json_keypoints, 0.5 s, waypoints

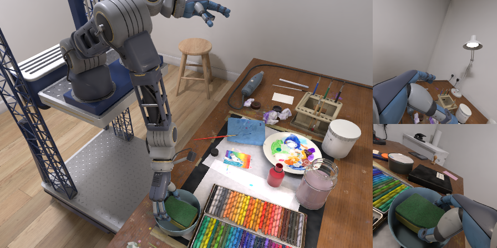R 666 -348 31, 41 0 -91, 0 -100 0, 51, tips 13 8 104, 20 71 105, 5 72 105, -9 35 51. L 582 99 419, 94 -9 -34, -11 -99 -4, 81, tips 13 11 103, 20 -89 104, 5 -89 105, -9 -34 55. Camera 914 -693 734, -37 65 -67, 87 49 -1
{"right": {"points": [617.3, -348.1, 140.1, 666.0, -312.2, 30.6, 666.2, -383.5, 30.5], "thumb": [12.6, 7.8, 104.5], "index": [19.9, 71.5, 105.3], "middle": [5.3, 71.9, 105.1], "ring": [-8.8, 34.9, 51.2]}, "left": {"points": [470.3, 109.9, 460.0, 577.0, 49.5, 416.5, 588.0, 149.4, 421.0], "thumb": [12.6, 10.6, 103.2], "index": [19.9, -88.9, 104.3], "middle": [5.3, -89.4, 105.3], "ring": [-8.6, -33.7, 55.4]}}

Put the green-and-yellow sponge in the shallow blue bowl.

{"right": {"points": [617.4, -348.2, 139.9, 666.0, -306.8, 30.4, 666.2, -389.0, 30.2], "thumb": [12.6, 0.7, 104.5], "index": [19.7, 77.7, 105.3], "middle": [5.3, 78.0, 105.2], "ring": [-8.8, 33.7, 55.4]}, "left": {"points": [470.3, 110.0, 459.8, 577.1, 49.6, 416.5, 588.0, 149.5, 420.9], "thumb": [12.6, 10.3, 103.3], "middle": [5.4, -89.5, 105.3], "ring": [-8.6, -33.8, 55.3]}}
